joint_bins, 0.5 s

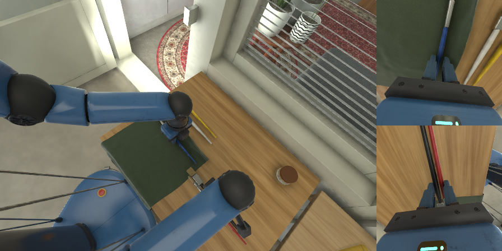R joints 5 -2 97 0 -95 -95, 424 -245 71, 0 1 -100, -100 0 0, 25. L joints -29 18 61 0 -80 -61, 478 -7 21, 0 0 -100, 100 0 0, 19. Torso joints 785. Base. Camera 293 -200 679, 35 27 -90, 76 -65 9

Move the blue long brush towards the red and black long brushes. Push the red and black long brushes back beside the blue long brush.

122 128 129 128 127 134 57 141 124 157 127 109 115 51 128 128 128 128
